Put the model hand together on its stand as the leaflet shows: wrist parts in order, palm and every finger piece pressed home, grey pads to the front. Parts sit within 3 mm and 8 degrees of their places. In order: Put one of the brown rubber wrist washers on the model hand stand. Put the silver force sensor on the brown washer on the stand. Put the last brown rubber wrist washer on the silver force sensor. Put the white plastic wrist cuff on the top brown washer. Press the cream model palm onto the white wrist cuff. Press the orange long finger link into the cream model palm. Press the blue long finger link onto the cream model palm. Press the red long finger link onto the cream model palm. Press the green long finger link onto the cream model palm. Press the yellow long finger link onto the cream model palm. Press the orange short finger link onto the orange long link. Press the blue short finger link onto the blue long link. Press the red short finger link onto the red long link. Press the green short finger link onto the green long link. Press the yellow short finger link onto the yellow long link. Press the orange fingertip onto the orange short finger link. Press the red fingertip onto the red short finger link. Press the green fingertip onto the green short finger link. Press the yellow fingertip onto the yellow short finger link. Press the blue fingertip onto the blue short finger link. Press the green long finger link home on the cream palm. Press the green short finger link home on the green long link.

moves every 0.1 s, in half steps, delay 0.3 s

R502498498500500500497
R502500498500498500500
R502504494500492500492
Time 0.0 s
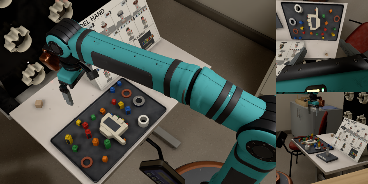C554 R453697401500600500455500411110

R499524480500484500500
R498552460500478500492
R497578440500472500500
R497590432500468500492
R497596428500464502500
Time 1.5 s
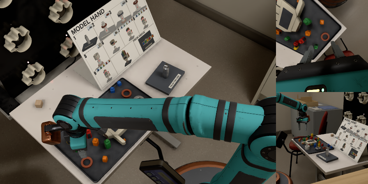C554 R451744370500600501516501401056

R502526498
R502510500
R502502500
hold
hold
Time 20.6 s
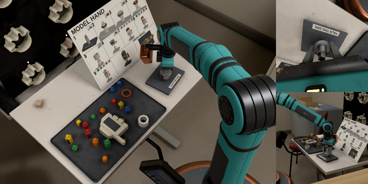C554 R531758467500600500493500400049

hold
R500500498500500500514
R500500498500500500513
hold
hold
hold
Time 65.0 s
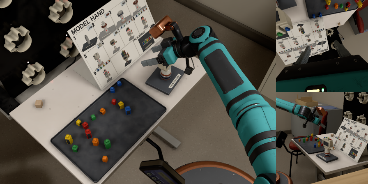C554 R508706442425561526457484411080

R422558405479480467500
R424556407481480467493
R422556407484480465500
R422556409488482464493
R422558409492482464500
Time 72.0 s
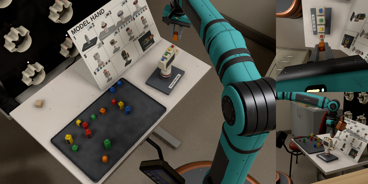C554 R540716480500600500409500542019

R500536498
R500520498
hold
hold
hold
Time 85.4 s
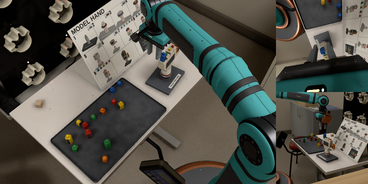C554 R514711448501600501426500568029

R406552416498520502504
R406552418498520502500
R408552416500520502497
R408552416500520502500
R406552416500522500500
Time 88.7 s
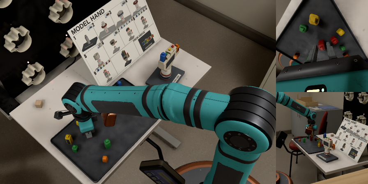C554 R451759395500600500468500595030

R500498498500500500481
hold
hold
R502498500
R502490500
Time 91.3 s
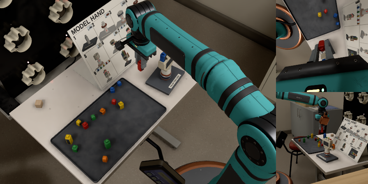C554 R505715445500600499434500575019

R594458584502482500500
R594478584502480500500
R577512571500480498500
R550550546500484498500
R525566521502488498500
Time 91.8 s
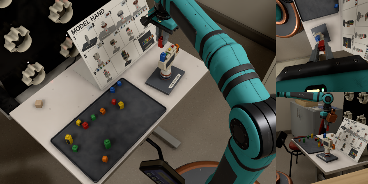C554 R528703466499600500423499564019

R510558506
R504538500
R502522500500500500500
hold
hold
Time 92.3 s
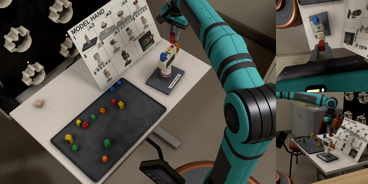C554 R536712474500600500417500556019

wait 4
R500498496
hold
hold
hold
R502498498
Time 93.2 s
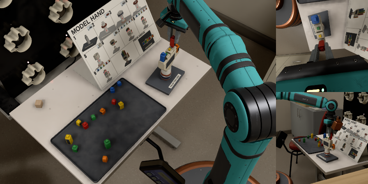C554 R536715474500600500417500556019

R504500498
R504504498
R504506498
R502508498
R502508498
R502510498
R502510498
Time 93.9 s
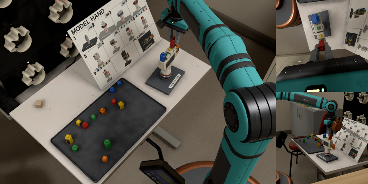C554 R537717474500600500417500556019

R502508496
hold
R502502496
R502500496
R502498496
R502496496
hold
hold
R502496496500500500514
R502496496500500500510
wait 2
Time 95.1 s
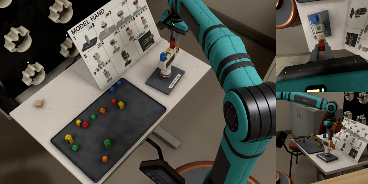C554 R537718474500600500417500556019

R500498498
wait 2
R500480498
R500460496500502500500
R491434486500504500500
R481424469500506500500
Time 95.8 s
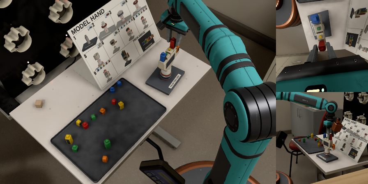C554 R537718474500600500417500556029

R459452440500508500500
R442492414500510500500
R430530399500510500500
R425542395500510500500
R423548395500510502500
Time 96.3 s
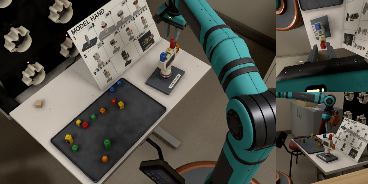C554 R532707468500600500420500560029

R423548395500512502500
R425548393500512502500
R425546393500510500500
R425546393500510500500
R425546395498510502504
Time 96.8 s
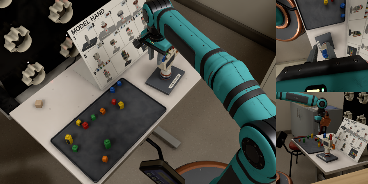C554 R515717445500600500425500566029

R425546395498512502500
R425546395498510502500
R423546393500510502497
R423546391500510502500
R425548391498512502500
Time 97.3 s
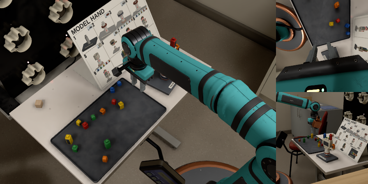C554 R499727423501600500431500572033

R425548393498512500500
R427548395498510500500
R427548397498510502500
R436554411498510502500
R447558426498510502500
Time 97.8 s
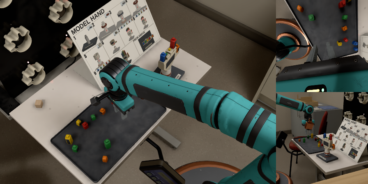C554 R482738399501600501437500578030

R466554453
R483540477
hold
R500508500
R502500500
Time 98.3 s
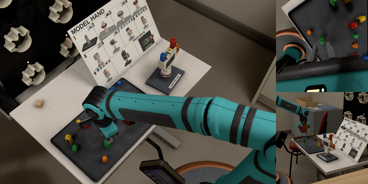C554 R470750383501600500442500582030

hold
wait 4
R500498502
hold
hold
hold
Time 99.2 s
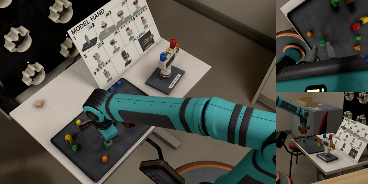C554 R470752383500600500442500582030

hold
R502512500
R502528500
R502538500
R502538500
R502528500
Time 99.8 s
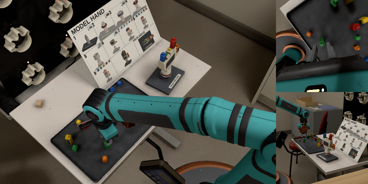C554 R470752383500600500442500582030

R502518500
hold
R502502500
hold
R500498500500500500481
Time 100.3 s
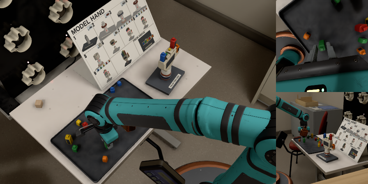C554 R470760383500600500442500582030

hold
hold
hold
R502490500
R502478500500498500492
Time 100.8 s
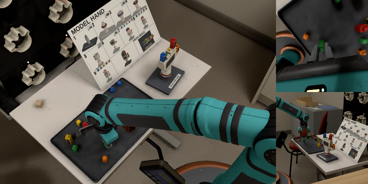C554 R470760383500600500442500582019

R504464500500488500500
R504454502500474500500
R506450508500462500500
R509448512500456500500
R513450517500454500500
R519454521502452500500
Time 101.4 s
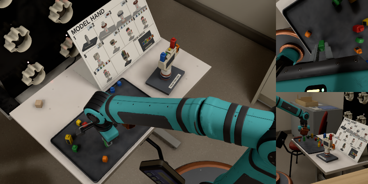C554 R470755384500600500437500578019

R523460527502452500500
R527462533500454500500
R530464537500454500500
R532468541500454500500
R534472543502452500500
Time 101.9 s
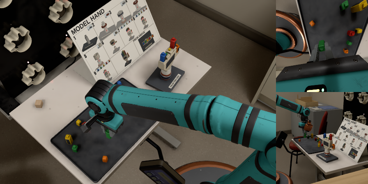C554 R473745388500600500414500551019

R534472545500452500500
R536472544500454500500
R536472544500454500500
R536474544502454500500
R536474544502452500500
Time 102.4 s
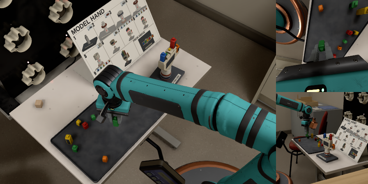C554 R480738397500600500401500517019

R534472547502452500500
R534472545500452500500
R536472544500454500500
R536472544500454500500
R534472545502454500500
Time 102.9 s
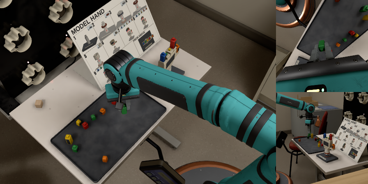C554 R488733407500600500402500481019

R534472545502452500500
R534472545502452500500
R536472544500452500500
R534472545500454498500
R536472544500454498500
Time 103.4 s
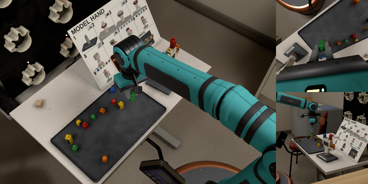C554 R496726418500600500417500444019

R536472544502454500500
R536472542500452500500
R534472543500452500500
R532472545500452500500
R534474545500454500500
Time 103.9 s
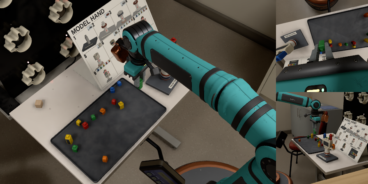C554 R503721427500600500439500421019

R536472544502454500500
R536474542502454500500
R534472543502452500500
R534472543500452498500
R534472543500452498500
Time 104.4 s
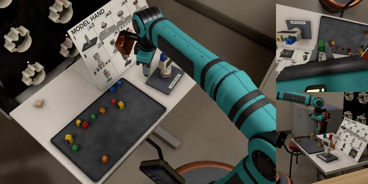C554 R510716438500600500472499404019

R534472543500454500500
R534474543500454500500
R536472542500454500500
R536474542500454498500
R534476543500454500500
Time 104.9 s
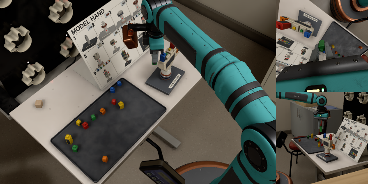C554 R517710447500600500508500400019

R532482539502452500500
R530488535502452500500
R527498529502452500500
R521508525500454498500
R517518519500454498500
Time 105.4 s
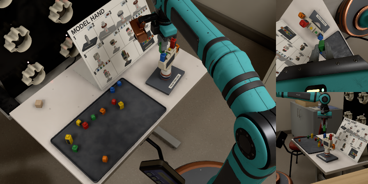C554 R524705457499600500543500410019

R513526513500456500500
R510532508500458500500
R506532504500466500500
R502532502500478500500
R500526500
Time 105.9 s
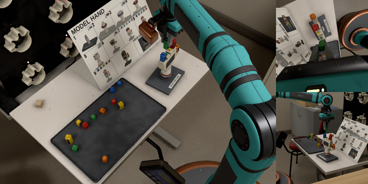C554 R529708463500600500572500431019

R500518498
hold
R500502498
hold
hold
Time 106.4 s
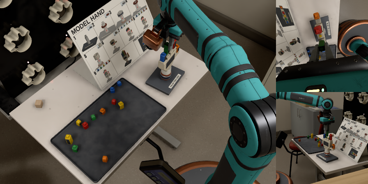C554 R529714464500600499582500443019

hold
R502498496
R502498494
hold
R500496496
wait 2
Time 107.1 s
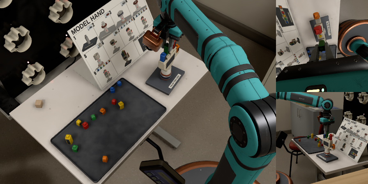C554 R529715464500600500582500443019

hold
R502500498502500500500
R502502498
R502504496
R500506496
R500508496
R500508498
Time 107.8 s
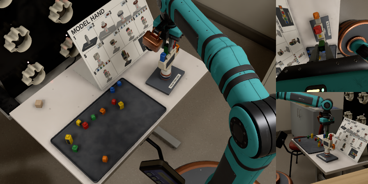C554 R529715464500600500582500443019

R502510498
R502510498
R502508498
hold
R502502498
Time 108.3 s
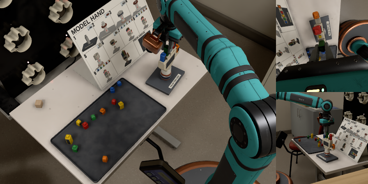C554 R529718464500600500582500443019

R502500498
R502498498
hold
R502496498
hold
hold
R502496498502500500514
R502496498502500500510
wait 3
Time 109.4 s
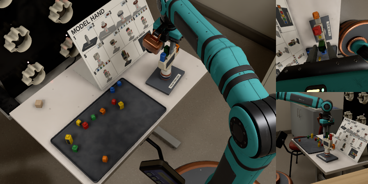C554 R529718464500600501582501443033

hold
R500482498
R500462496
R494436492500506500500
R483424483500514500500
R454448460500524500500
R425484437500528500500
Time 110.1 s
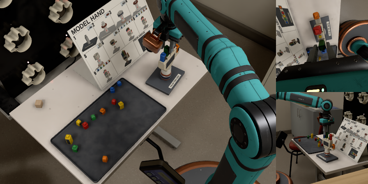C554 R529715464500600501582501443029

R405518422500530500500
R398534418500532500500
R398540418498532500500
R400542418498532502500
R400544418500532502500
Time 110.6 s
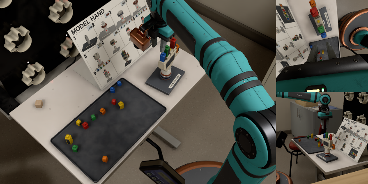C554 R518708455500600501572500430029

R398546420500532502500
R398544420500532502500
R398544420498532502504
R398544420498532502500
R398544418500532502500
